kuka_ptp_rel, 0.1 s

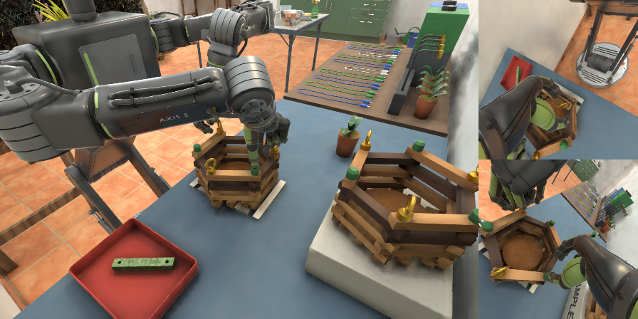R joints 93 15 -86 60 121 -76 -59, 540 3 147, 0 -1 -100, -19 98 -1, 34, tips 15 22 124, 24 71 126, 7 72 126, -10 40 66, -21 39 60. L joints 99 31 -87 107 111 -82 -41, 377 68 154, 15 30 -94, 43 84 34, 50, tips 15 -15 124, 24 -79 125, 6 -79 126, -10 -40 66, -21 -39 59. Torso joints 391. Base. Camera 758 -379 482, -45 64 -62, 83 56 -3

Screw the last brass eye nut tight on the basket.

R: GRIP(31.6)
L: PTP_REL {A1 0.99, A2 1.02, A3 -0.98, A4 1.55, A5 -2.46, A6 2.09, A7 11.59}
